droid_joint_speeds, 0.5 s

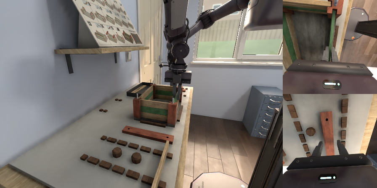R joints 74 39 -110 83 -58 -9 129, 471 -218 44, 0 0 -100, 9 -100 0, 48. L joints 78 34 -112 108 -65 -18 77, 368 116 94, 0 0 -100, -100 -9 0, 7. Torso joints 944. Camera 251 702 323, 43 -83 -34, -89 -45 -3

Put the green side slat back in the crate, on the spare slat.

[0.00, 0.00, 0.00, 0.00, 0.00, 0.00, 0.00, 0.57, -0.05, -0.02, -0.02, -0.06, 0.05, -0.03, -0.05, 1.00, 0.000]
